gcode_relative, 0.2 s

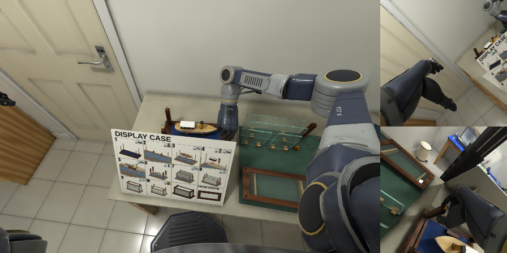R 432 -219 944, -4 0 -100, -98 21 4, 15, tips 15 25 124, 16 68 126, 7 42 70, -10 41 63, -21 39 56. L 381 407 1231, 18 -11 -98, -85 49 -21, 96, tips 15 12 123, 21 -106 124, 4 -106 125, -13 -107 122, -28 -104 102. Base. Head -9 56. Camera 103 -9 1541, 54 -8 -83, -15 -99 0

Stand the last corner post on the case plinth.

T1 G91 G1 X-0.1 Y-0.4 Z1.5 A0.0 B0.0 C0.0 S15.4
T1 M100 (little) -0.7 0.1 1.9
